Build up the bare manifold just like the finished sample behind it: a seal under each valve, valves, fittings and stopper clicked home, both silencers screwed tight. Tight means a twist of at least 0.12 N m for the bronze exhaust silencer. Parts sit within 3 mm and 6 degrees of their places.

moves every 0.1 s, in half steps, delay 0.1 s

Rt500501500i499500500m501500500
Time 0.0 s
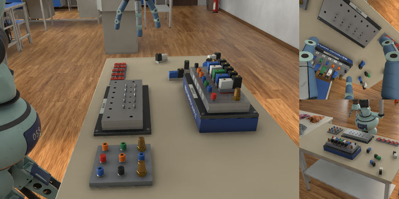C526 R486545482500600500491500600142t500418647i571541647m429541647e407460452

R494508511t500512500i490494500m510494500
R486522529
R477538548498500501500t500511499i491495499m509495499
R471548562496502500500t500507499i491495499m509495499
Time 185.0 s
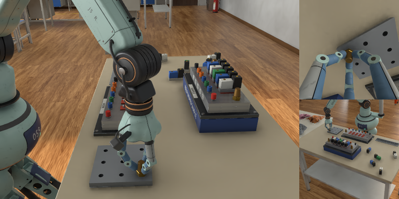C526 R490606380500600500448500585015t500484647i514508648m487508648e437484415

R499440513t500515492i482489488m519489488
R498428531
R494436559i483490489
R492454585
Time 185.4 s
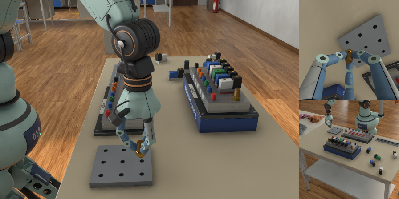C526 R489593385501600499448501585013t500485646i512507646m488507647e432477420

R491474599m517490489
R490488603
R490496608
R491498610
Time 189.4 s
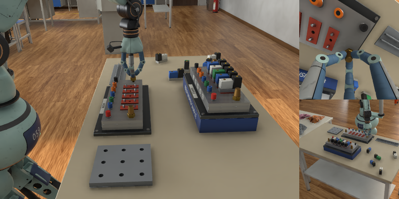C526 R477597512500600500513500599012t500485646i512506646m489507646e427475472

R498506501500610500500
R499506503500610500500
R499506503500608500500
R499506503500610500500i485492491m516489489
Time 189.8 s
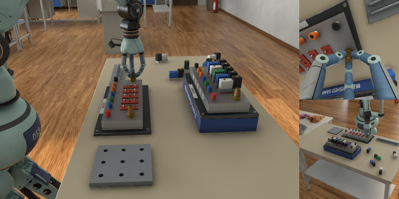C526 R478598511500600499581500559012t500485646i511506646m488506646e428476472

R499506503500610500500
R499506503500610500500
R499506503500610500500
R499504503499608498500
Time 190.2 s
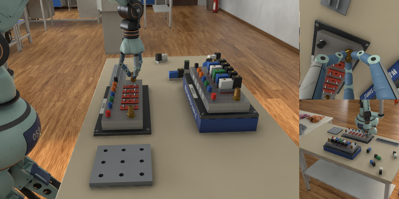C526 R478598511500600499598500480012t500485646i511507646m487506646e428476473

R499504503499610498500t500514493i487490492
R499504503502608499500
R499504503502610499500
R499504503500608500500
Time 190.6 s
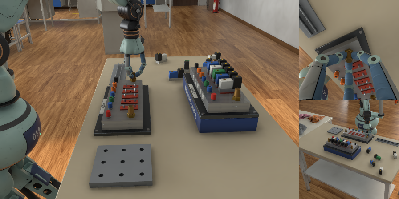C526 R478598511500600500551500414012t500486646i511508646m487507646e428476472

R499504503500606500500
R500504504500610500500
R500504504500610500500
R500504504499600498500
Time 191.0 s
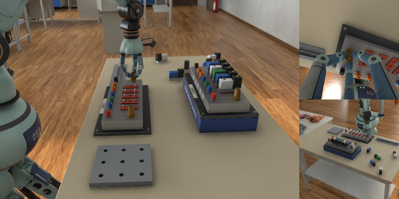C526 R478598511500600500473500404012t500486646i512508646m488507646e428476472

R499504503499562498500i485489490m517488489
R499504503500524500500
hold
hold
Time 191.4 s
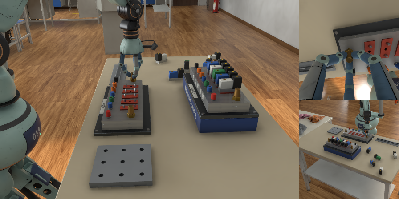C526 R477598511500600500439500421012t500486646i512507646m489507646e428476472

R501506502500494500500t500507497i492495496m508494496
R501506502500482500500t500499500i499500500m500499500
R501506502500454500500t500498500i502501500m498501500
R501506502501424502500t500496500i504501500m497502500
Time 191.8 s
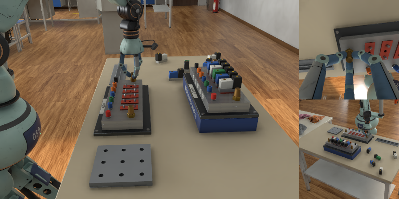C526 R478598511500600500447500415014t500485646i513509646m487508646e428476472

R501504502501404502500t500494500i506502500m495503500
R500500500500398500500t500494500i505502500m495503500
R499500498500398500500
R500500500500398500500i501501500
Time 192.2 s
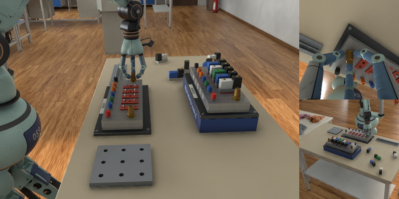C526 R478599512500600499516499401026t500479646i519511647m482511646e428476473

R500500500500400500500
R500500500501400502500
R500500500501398502500
R500500500500398500500
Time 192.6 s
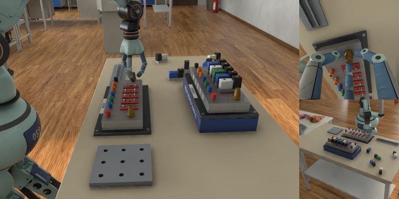C526 R478599511500600499581500441028t500478646i519511647m481511646e428476473

R500500500500400500500
R500500500501400502500
R500500500501398502500
R500500500500396500500
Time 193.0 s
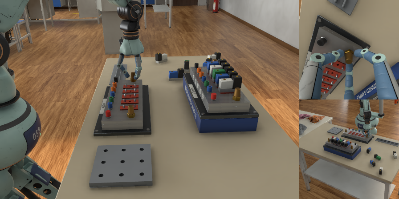C526 R477599511500600500599500513028t500478646i519511647m481511646e428476473

R500500500500398500500
R500500500500400500500
R500500500500398500500
R500500500500400500500
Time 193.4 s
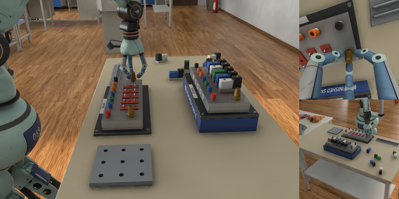C526 R477599511500600500561500579028t500478646i519511647m481511646e428476472

R500500500501398502500
R500500500501398502500
R500500500500398500500
R500500500500398500500
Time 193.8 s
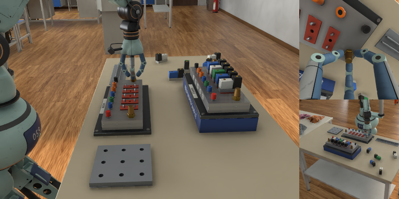C526 R477599511500600500488500599028t500478646i519511647m481511646e428476472

R500500500500400500500
R500500500500400500500
R500500500500398500500
R500500500500398500500
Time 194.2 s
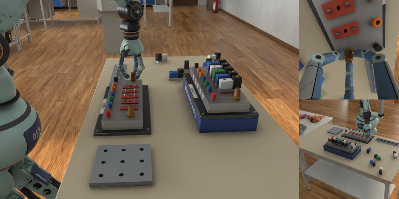C526 R477599511500600500422500563028t500478646i519511647m481511646e428476472

R500500500500396500500
R500500500500398500500
R500500500500398500500
R500500500500406500500
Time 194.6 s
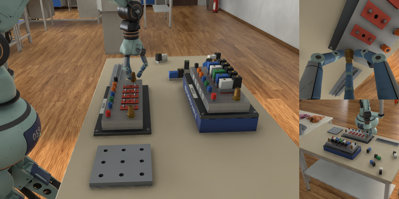C526 R477599511500600500400500490028t500478646i519511647m481511646e428476472

R500500500500440500500
hold
hold
hold
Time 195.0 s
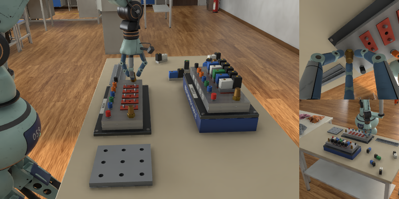C526 R477599511500600500410500456028t500478646i519511647m481511646e428476473

Rt500504500i496497500m504498500
hold
Ri496497500m504498500
Rt500504501i495497500m504497500
Ri495498500m504497500
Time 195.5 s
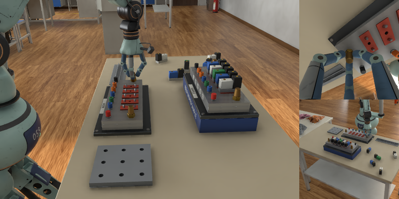C526 R477599511500600500410500456020t500482646i515509647m484509646e428476473

Rt500504500i499500500m504497500
Rt500506500m502499500
Rt500505498i492495496m506497497
Rt500509495i486492492m511494493
Rt500509494i484491491m513492492
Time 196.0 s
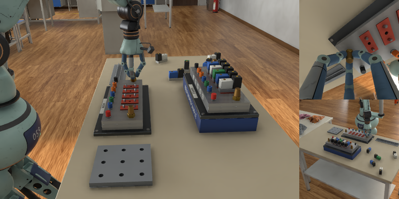C526 R478598511500600500410500456014t500486647i514508647m487508647e428476472

R500500500500514500500i486492492m512493493
R500500500500540500500
R500500500500566500500
R500500500500590500500i486493493
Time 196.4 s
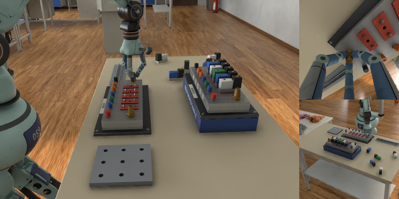C526 R477599511500600500403500475013t500485646i513507646m488507646e428476473

R500500500500602500500t500510495i485493492m512493493
R500498500500604500500t500512495i483492491m514492492
R498498501499604498500t500513494i482491490m515491491
R498500501499604498500t500514493i481490489m516491490
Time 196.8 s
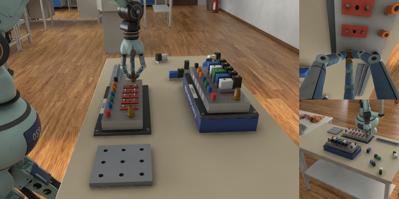C526 R478599511500600500413500550013t500486646i513507646m488507646e428476472

R499500503500604500500
R501498502500606500500
R500498500500604500500
R498498501500606500500
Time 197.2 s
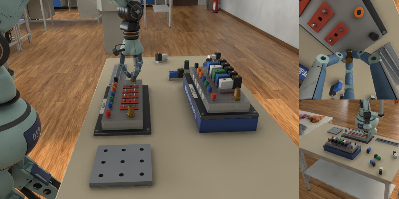C526 R478599511500600500474500597013t500485646i513507646m488507646e428476473

R499500503500604500500
R499500503500606500500
R499498503499604498500
R499498503499606498500i482491490
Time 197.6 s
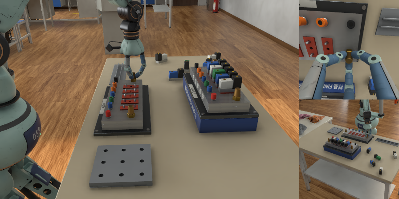C526 R478599511500600500551500586013t500485647i513507646m488507646e428476473

R499498503500606500500
R501498502502606499500
R501498502499604498500
R499498503500604500500
